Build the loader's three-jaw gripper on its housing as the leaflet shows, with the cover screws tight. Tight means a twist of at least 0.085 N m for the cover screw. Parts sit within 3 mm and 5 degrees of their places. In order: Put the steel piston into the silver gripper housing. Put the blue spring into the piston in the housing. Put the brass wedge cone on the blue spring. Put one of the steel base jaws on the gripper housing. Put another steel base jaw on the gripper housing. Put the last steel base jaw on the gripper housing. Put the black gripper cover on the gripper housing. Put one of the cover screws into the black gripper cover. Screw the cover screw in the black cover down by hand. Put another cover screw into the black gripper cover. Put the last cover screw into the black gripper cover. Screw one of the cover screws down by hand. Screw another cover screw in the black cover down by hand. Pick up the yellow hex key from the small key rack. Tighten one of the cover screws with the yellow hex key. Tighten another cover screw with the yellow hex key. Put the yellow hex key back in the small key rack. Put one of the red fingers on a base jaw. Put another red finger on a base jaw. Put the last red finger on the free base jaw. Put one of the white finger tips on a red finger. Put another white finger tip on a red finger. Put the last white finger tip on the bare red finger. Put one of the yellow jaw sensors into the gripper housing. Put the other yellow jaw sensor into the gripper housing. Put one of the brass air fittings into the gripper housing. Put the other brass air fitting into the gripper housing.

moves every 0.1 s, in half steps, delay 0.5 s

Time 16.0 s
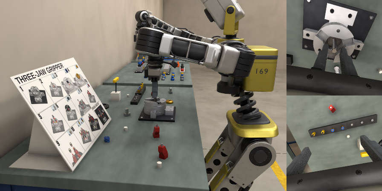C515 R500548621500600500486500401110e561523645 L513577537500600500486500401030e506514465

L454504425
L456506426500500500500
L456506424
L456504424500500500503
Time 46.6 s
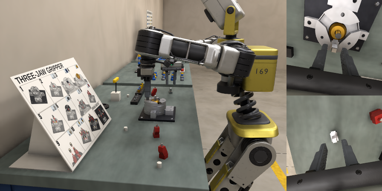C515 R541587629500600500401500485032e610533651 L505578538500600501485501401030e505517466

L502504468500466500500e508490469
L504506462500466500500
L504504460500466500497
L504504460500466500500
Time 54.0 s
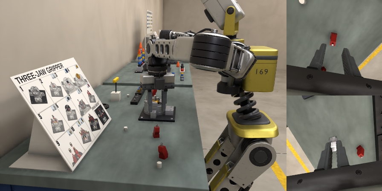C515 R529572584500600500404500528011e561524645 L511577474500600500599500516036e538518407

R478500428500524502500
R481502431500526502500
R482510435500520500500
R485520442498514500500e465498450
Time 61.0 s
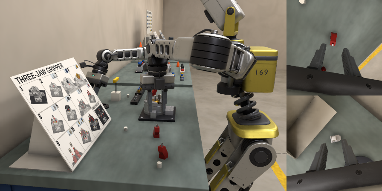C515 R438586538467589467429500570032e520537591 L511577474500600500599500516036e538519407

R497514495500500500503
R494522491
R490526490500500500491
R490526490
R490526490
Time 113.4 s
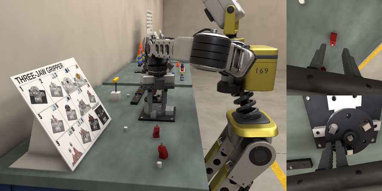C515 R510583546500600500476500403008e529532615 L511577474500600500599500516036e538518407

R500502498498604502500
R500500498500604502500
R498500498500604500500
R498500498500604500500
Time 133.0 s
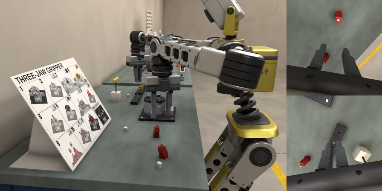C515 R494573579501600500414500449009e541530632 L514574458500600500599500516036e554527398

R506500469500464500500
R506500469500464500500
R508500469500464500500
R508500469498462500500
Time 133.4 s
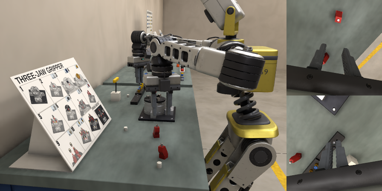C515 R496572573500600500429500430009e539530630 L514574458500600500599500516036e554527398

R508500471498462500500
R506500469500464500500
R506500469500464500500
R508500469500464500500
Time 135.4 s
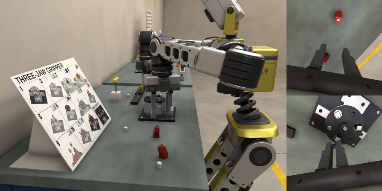C515 R504572539500600500561500421009e525530607 L514574458500600500599500516036e554527398

R506528471500472500500
R503522484500480500500
R503512495500488500500
R500504498
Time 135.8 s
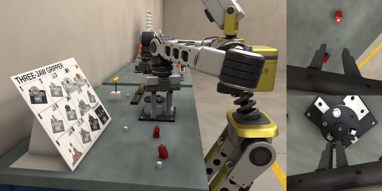C515 R506574534500600500580500441009e523531603 L514574458500600500599500516036e554527398

hold
R500500500
hold
hold
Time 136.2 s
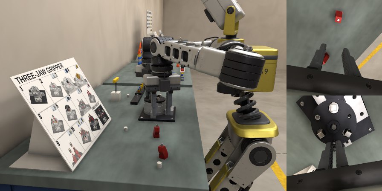C515 R507578530500600500589500454009e522533600 L514574458500600500599500516036e554527398

R500502502
R500504502
R500506500
R500506500
R500504500
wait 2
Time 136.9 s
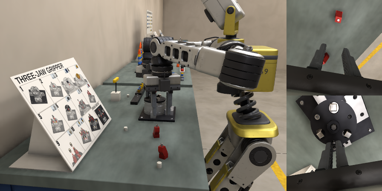C515 R507579530500600500589500454009e522533600 L514574458500600500599500516036e554527398

R500502500
hold
R500504500
R500504500
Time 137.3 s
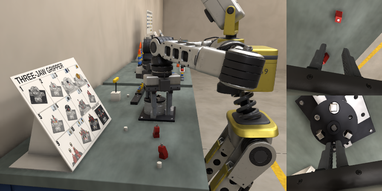C515 R507580530500600500589500454009e522534600 L514574458500600500599500516036e554527398

R500504500
R500506500
hold
hold
R500502500
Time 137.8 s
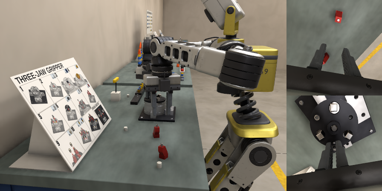C515 R507580530500600500589500454009e522534600 L514574458500600500599500516036e554527398

hold
hold
hold
hold
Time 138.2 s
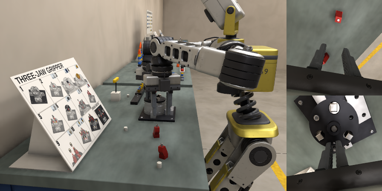C515 R507581530500600500589500454009e522534600 L514574458500600500599500516036e554527398

hold
R502498500
hold
R502500498
hold
R502500498
R502500500
hold
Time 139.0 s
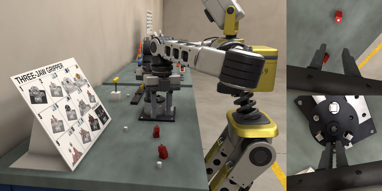C515 R507581530500600500589500454009e522535600 L514574458500600500599500516036e554527398

hold
hold
R500502502
hold
R500504500
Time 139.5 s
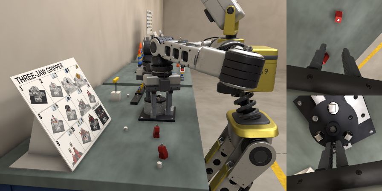C515 R508581530500600500589500455009e522535600 L514574458500600500599500516036e554527398

R502504498
R502504498
R502504500
hold
R502502500
hold
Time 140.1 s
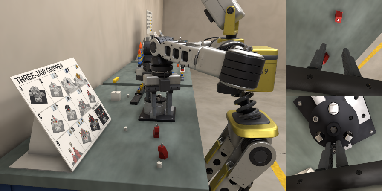C515 R507582530500600500589500454009e522535600 L514574458500600500599500516036e554527398

hold
hold
hold
hold
R502504500500522498500
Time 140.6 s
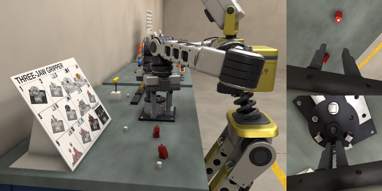C515 R507582530499600500589501454009e522535600 L514574458500600500599500516036e554527398

R504504501500548498500
R504502501500574500500
R504502501500596500500
R502502500500606498500
R502502500498608498500
R502502500498608500500
R502502498500606500500
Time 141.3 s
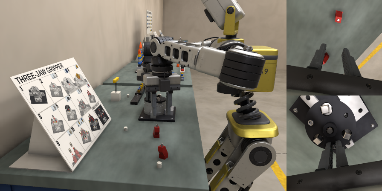C515 R507582530499600500570501428009e522535600 L514574458500600500599500516036e554527398

R502504498500606498500
R502504498500608498500
R502504498500608500500
R502502498500608500500
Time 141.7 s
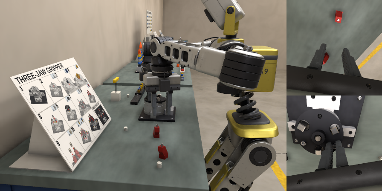C515 R507582530500600500508500400009e522536600 L514574458500600500599500516036e554527398

R502504498498606500500
R502504498498606500500
R502504498500608500500
R502504498500608500500
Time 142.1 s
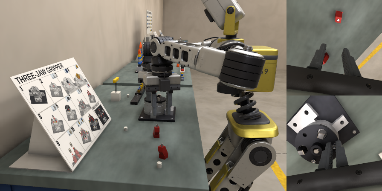C515 R507582530500600501427500432009e522536600 L514574458500600500599500516036e554527398

R502502498500606500500
R500502498498606500500e500496500
R500502498498608500500
R500502500500608500500
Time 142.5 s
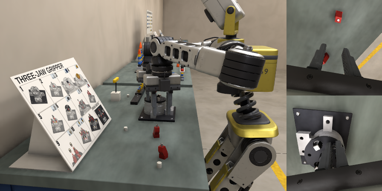C515 R507583530500600500400500494009e522536600 L514574458500600500599500516036e554527398

R500502500500606500500
R500502500500606500500
R500502500500606500500
R500502500500606500500
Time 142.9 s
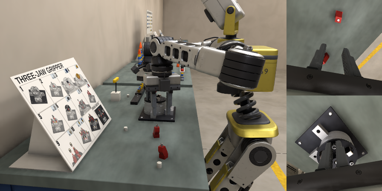C515 R508583530500600500434500575009e522536600 L514574458500600500599500516036e554527398

R500502500500608500500
R500502500500608500500
R500502500500606500500
R500502502500602500500
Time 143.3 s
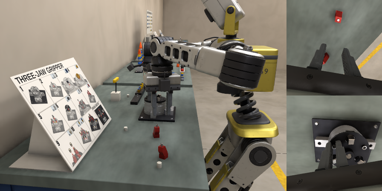C515 R508583530500600500497500600009e522536600 L514574458500600500599500516036e554527398

R500502500500584500500
R502502500500562500500
R502502500500534500500
hold
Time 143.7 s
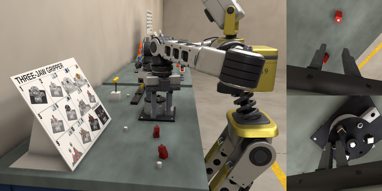C515 R508583530500600500570500572009e522537600 L514574458500600500599500516036e554527398

hold
R500500500
R500498500500498500514
R500498500500500500507
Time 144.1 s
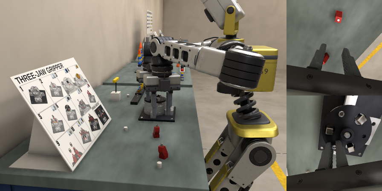C515 R507583530500600500597500524009e522537600 L514574458500600500599500516036e554527398

hold
hold
R500500500
hold
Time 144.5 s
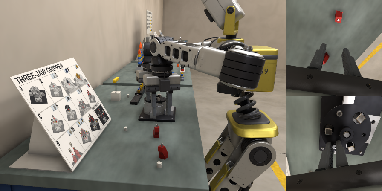C515 R507583530500600500598500522009e522537600 L514574458500600500599500516036e554527398

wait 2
R500482500500494500500
R500462502500490500500
R500450510500484500500e502454511 Le500502500
R498450520500478500504e507450518
R497466524500470500500e508470520
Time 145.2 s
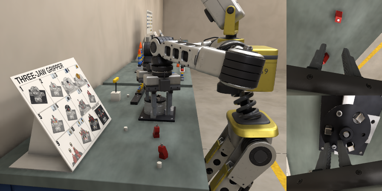C515 R508582530500600500598500522016e522537600 L514574458500600500599500516036e554527398

R495488524500466498500
R495498525500464498500
R494502531500464500500
R493502533500462500500
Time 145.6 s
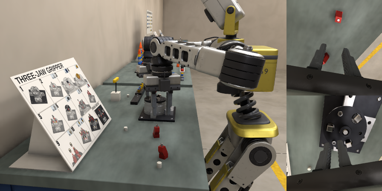C515 R507574531499600500595500531016e523529602 L514574458500600500599500516036e554527398

R493500533500462500500
R493500533500464500503
R493500533500464500500
R493502535500464500496
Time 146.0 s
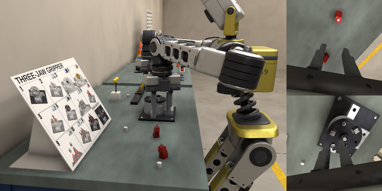C515 R506571537500600500584500554020e525529607 L514574458500600500599500516036e554527398

R493502535500464500497
R493502533500464500500
R493500533500464500500
R495500536500464500500
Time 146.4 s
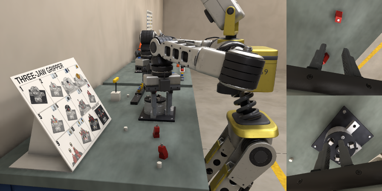C515 R505571543500600500568500573023e527529611 L514574458500600500599500516036e554527398

R495502536500462500500
R493502535500462500500
R491502535500464500505
R493500533500464500500
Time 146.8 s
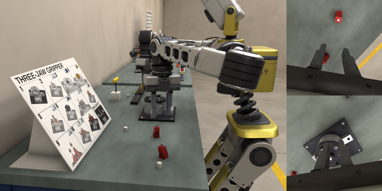C515 R504572551500600500546500589020e530531617 L514574458500600500599500516036e554527398

R495500534500464500500
R495502534502464500500
R493504535502464500500
R491506535500462500500
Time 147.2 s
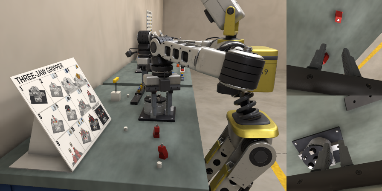C515 R502572559500600500519500598020e533532622 L514574458500600500599500516036e554527398

R491506537500462500503
R493508535500464500500
R492510537500464500495
R492512537500464500500
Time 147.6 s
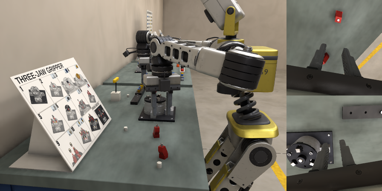C515 R501572567500600500489500599025e538533628 L514574458500600500599500516036e554527398

R492512537500464500500
R492510537500464500500
R492508539500462502500
R492510539500462502500
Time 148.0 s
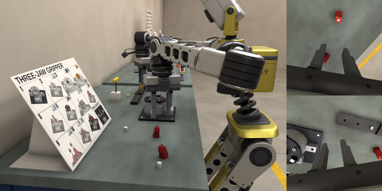C515 R499574575500600500462500592028e542534632 L514574458500600500599500516036e554527398

R492512537500464500500
R492512537500464498500
R492510537500464500500
R492510537500464500500
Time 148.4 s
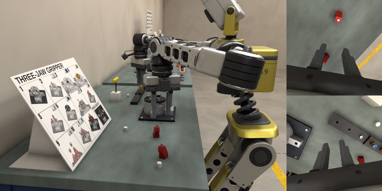C515 R497576582500600500441500581023e545535635 L514574458500600500599500516036e554527398

R492510537500464500500
R493510533500462500500e513496509
R494514527500464500504
R495528525500468500500
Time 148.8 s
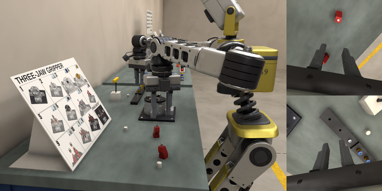C515 R496579591500600500419500558023e550536639 L514574458500600500599500516036e554527398

R493546523500474500497
R495548513500482500500
R499542504502488502500
R500526500
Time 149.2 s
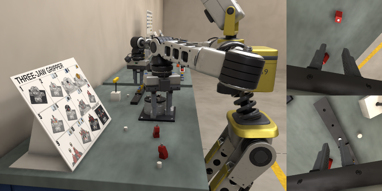C515 R494581599500600500406500534024e552536640 L514574458500600500599500516036e554527398

R500510500500498500500
R500500500
hold
hold
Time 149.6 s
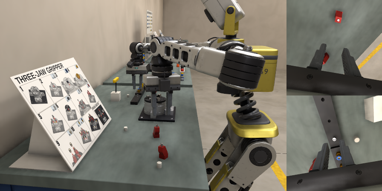C515 R493589603501600499402501518024e554539641 L514574458500600500599500516036e554527398

hold
R500504502500500500503
R500510502500500500496
R500516500
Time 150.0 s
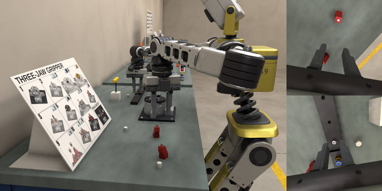C515 R493592603500600500401500515024e554540641 L514574458500600500599500516036e554527398

R500518500
R500518500
R502514500
hold
hold
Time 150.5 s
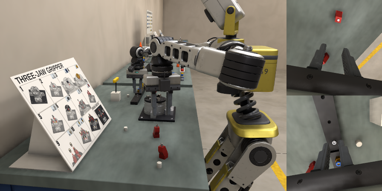C515 R493594603500600500401500515020e554541641 L514574458500600500599500516036e554527398

hold
R498500500500500500480
hold
R500500500
